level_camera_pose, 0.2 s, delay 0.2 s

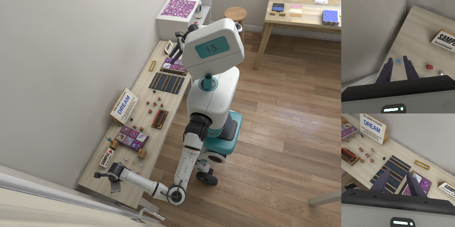R -116 972 1056, -64 76 -8, -12 0 99, 59. L -466 1115 225, -38 92 -9, -23 0 97, 36. Base. Camera 1181, -11 85 52, 99 12 0
R471743514436576492488500599059 L383779306462592491477500597036 B500500500

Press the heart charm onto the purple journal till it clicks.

L383783307466594496488500599036
